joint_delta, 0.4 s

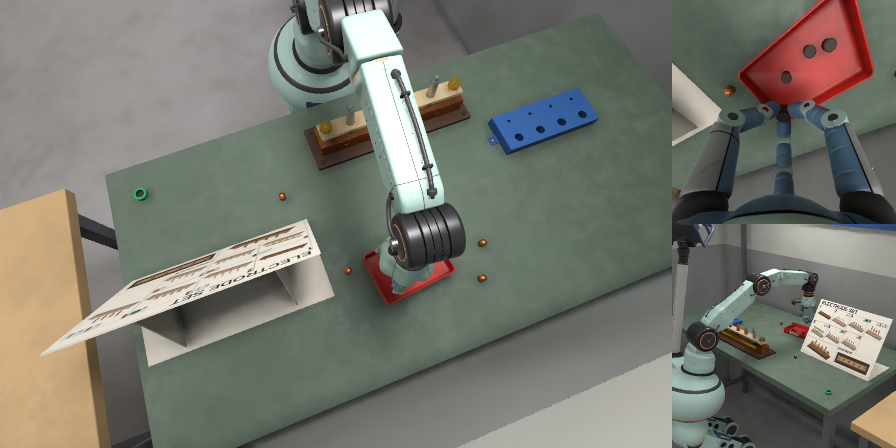R joints -3 39 48 0 81 -36, 621 37 93, -1 0 -100, 77 64 0, 10, tips 0 -14 147, 10 7 146, -11 6 146. Torso joints 166. Base. Camera 716 -91 760, -30 4 -95, 19 98 -2

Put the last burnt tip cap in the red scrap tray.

R499524509497464507490t500514493i485489491m516490489 B500500500
